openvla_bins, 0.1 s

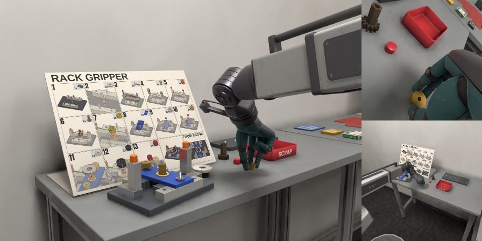R 177 109 856, 1 99 16, 68 -12 73, 17, tips 15 30 122, 24 62 122, 6 63 123, -8 28 65, -17 31 57. Camera 280, -1 -99 -16

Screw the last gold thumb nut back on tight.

129 127 127 128 128 128 7 128 128 128 128 128 128 128 128 128 128 128 128 128 128 128
